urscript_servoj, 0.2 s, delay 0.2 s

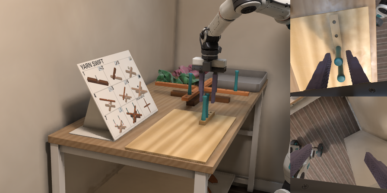R joints -10 121 23 99 122 -95 19, 386 -421 386, 0 0 -100, 0 -100 0, 128. L joints 46 108 -74 126 84 -62 -32, 250 464 102, 0 0 -100, -80 -59 0, 36. Torso joints 405. Base. Camera -950 1469 512, 83 -49 -25, -51 -86 2
servoj([-0.1824, 2.1146, 0.3950, 1.7200, 2.1284, -1.6504, 0.3311]) # right
rq_move(0) # right
servoj([0.8025, 1.8774, -1.2912, 2.1978, 1.4746, -1.0762, -0.5589]) # left
rq_move(183) # left
set_torso([0.405])
set_base([0.000, 0.000, 0.0000])

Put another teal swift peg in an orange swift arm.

servoj([0.7312, 1.7845, -1.3745, 2.1345, 1.3522, -0.9572, -0.4987]) # left
